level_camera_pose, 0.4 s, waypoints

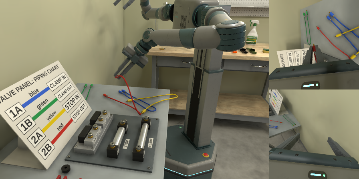R -115 66 1732, -68 64 -36, -57 -16 80, 128. L -86 371 1003, -64 76 11, 77 64 5, 13. Base. Camera 549, 0 41 91, 100 0 0
R471517683432564464443484580128 L478593501436576511577564505013 B500500500

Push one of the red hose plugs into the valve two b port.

L477589477437576487572552453000
